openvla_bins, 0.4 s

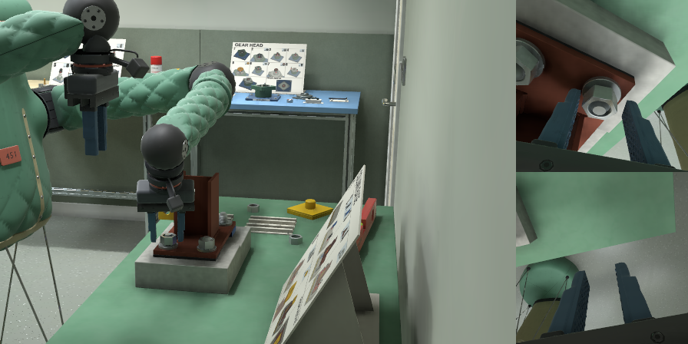R -267 -44 1249, -2 97 25, -15 24 -96, 28. L -185 128 1544, -4 85 53, -100 1 -10, 44. Camera 602, 2 -97 -24

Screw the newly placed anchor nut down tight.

128 128 128 128 128 128 65 128 128 129 129 69 113 101
